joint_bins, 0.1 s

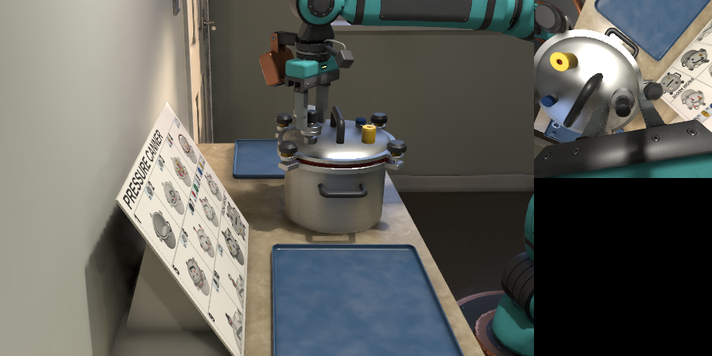R joints -4 -2 89 0 93 50, 632 36 1082, 0 0 -100, 72 69 0, 50. Camera 820 1115 1439, -9 -91 -40, -100 9 0

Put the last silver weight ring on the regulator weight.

129 129 120 128 135 126 116
